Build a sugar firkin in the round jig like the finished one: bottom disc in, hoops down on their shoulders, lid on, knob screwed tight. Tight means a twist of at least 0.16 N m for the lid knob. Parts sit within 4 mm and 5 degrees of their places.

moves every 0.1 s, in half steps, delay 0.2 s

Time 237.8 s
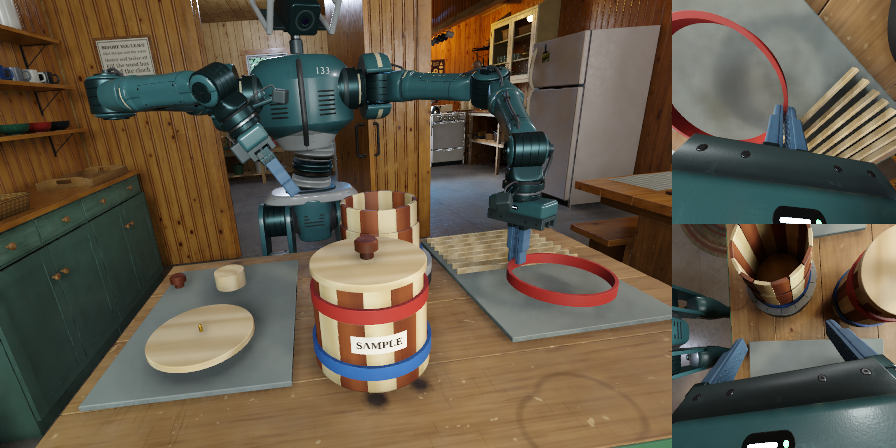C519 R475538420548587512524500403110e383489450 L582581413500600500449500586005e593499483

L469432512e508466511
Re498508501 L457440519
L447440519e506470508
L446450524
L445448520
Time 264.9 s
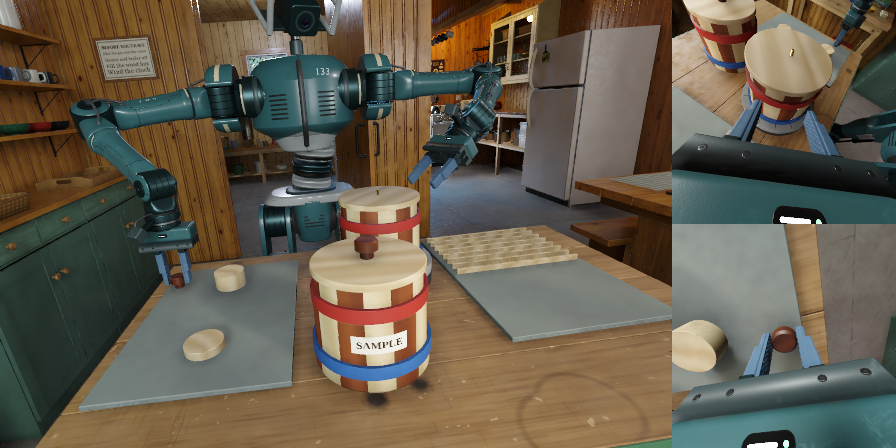C519 R405589430500600500400500493033e355500475 L543546445430558458449500586060e610494535

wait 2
R500496500 L500498500500500500490
R500492500 L497496500
R500488500 L497494500498500501500
R500480500 L496494498
R502460499 L495492496
R504440499 L494490495500500503500
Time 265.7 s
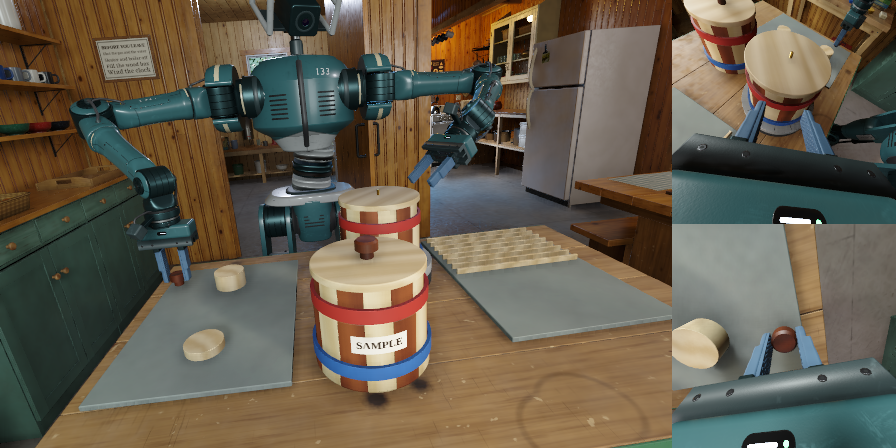C519 R405587430500600500400500493033e355500475 L542546445429557458449500586050e610494535

R516428501501496502500 L494490495
R531426502503490500500 L494490495
R551432503502486499500 L492490496498500501500
R566440502500482500500 L491490494
R573448499500480500500 L491492494500500503500
